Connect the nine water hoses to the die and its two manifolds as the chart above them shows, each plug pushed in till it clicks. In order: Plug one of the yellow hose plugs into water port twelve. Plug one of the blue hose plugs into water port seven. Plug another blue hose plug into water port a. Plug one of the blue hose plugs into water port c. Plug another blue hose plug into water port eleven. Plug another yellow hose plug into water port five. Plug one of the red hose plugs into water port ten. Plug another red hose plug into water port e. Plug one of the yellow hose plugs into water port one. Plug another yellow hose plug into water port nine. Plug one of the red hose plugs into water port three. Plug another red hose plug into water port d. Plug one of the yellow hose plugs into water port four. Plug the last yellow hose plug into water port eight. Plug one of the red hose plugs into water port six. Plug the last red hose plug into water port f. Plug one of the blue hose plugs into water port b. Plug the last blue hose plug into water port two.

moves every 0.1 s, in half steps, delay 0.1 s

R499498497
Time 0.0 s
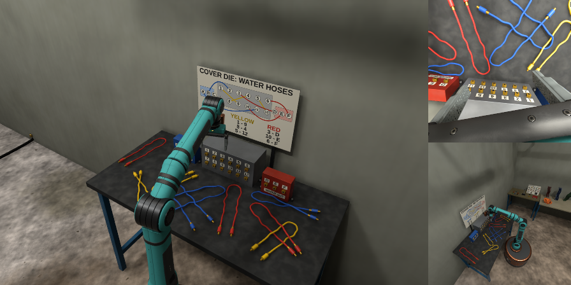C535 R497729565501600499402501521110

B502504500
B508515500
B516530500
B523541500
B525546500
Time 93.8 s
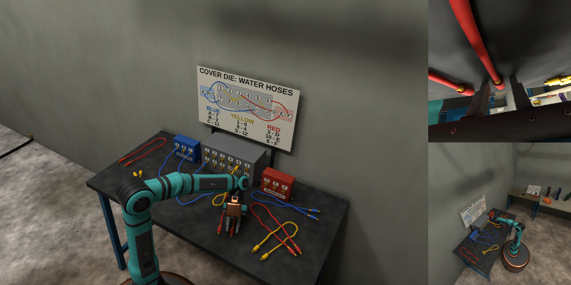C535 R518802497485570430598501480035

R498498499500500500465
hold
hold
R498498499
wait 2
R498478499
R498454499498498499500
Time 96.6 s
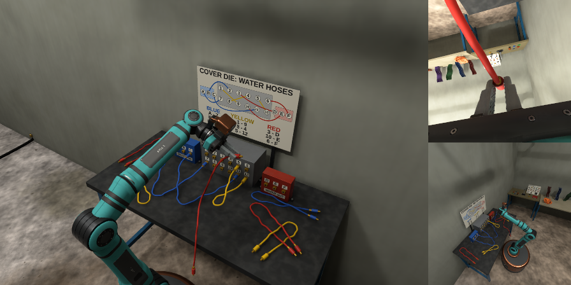C535 R522690502579538452552501586016

R502346501495454482500
R499346502497454483500
R498346503497454483500
R498348506497452483500
R498366518500444483500
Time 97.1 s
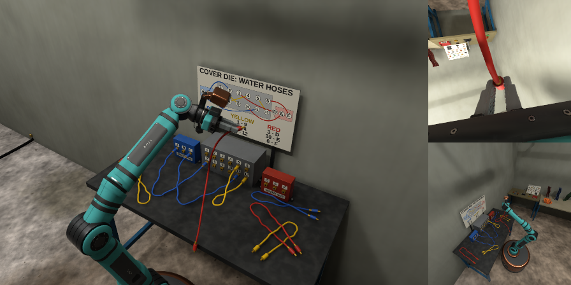C535 R522658503594528480521501598016

R496388531500438486500
R492426543504434488500
R492456550503434492500
R491484555503436495500
R493502556502438497500
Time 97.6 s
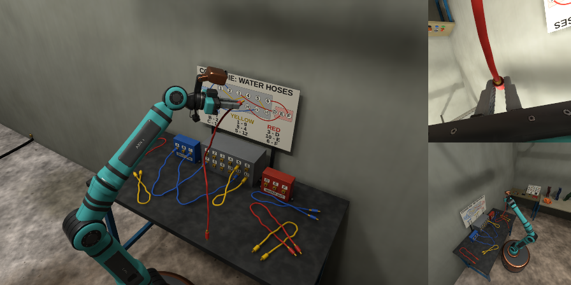C535 R521637511595519526473501596016

R494514559502440497500
R492522560502440497500
R492524560503442499500
R495524557503446499500
R495522553502450501500
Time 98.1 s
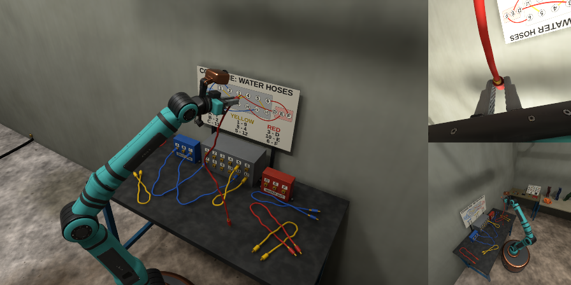C535 R520640523578518560439501579016

R497520547502456501500
R497520539500460500500
R499514526500472500500
hold
hold
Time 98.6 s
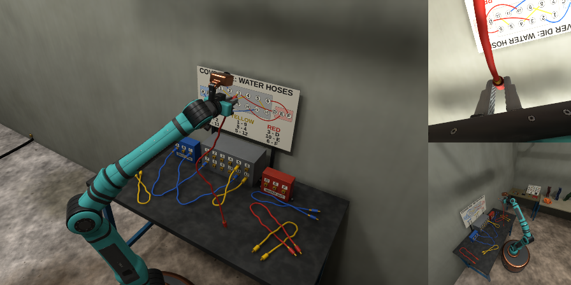C535 R519645533556517581417501556016

hold
hold
hold
hold
R501500496
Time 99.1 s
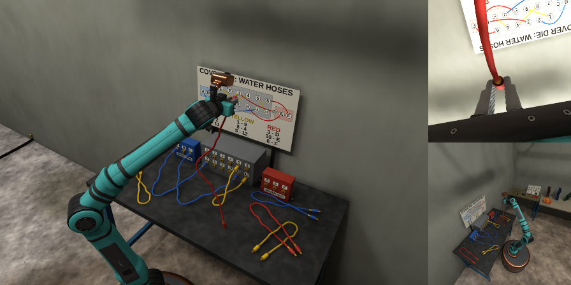C535 R519645534554518582416501554016

hold
hold
hold
hold
hold
